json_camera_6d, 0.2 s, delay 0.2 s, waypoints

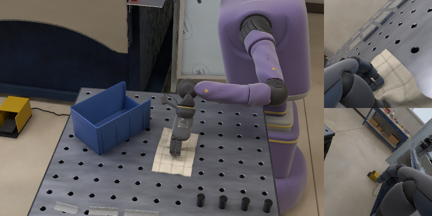R 109 -462 1882, -2 80 61, -98 -12 13, 83, tips 17 -11 104, 26 92 107, 7 92 107. L 48 134 1479, -3 79 61, 15 -60 78, 28, tips 17 -17 105, 26 -61 106, 7 -61 106. Camera 1815, 2 -80 -60
{"right": {"position": [0.109, -0.462, 1.882], "rotation": [-0.178, 0.593, -0.785, -0.984, -0.121, 0.131], "gripper": 0.083, "thumb": [0.017, -0.011, 0.104], "index": [0.026, 0.092, 0.107], "middle": [0.007, 0.092, 0.107]}, "left": {"position": [0.048, 0.134, 1.479], "rotation": [-0.988, -0.117, 0.101, 0.151, -0.601, 0.785], "gripper": 0.028, "thumb": [0.017, -0.017, 0.105], "index": [0.026, -0.061, 0.106], "middle": [0.007, -0.061, 0.106]}}

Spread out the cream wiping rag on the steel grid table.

{"right": {"position": [0.109, -0.462, 1.882], "rotation": [-0.178, 0.592, -0.786, -0.984, -0.122, 0.131], "gripper": 0.083, "thumb": [0.017, -0.011, 0.104], "index": [0.026, 0.092, 0.107], "middle": [0.007, 0.092, 0.107]}, "left": {"position": [0.049, 0.135, 1.480], "rotation": [-0.988, -0.116, 0.101, 0.151, -0.605, 0.782], "gripper": 0.011, "thumb": [0.017, -0.026, 0.106], "index": [0.026, -0.051, 0.106], "middle": [0.007, -0.051, 0.106]}}
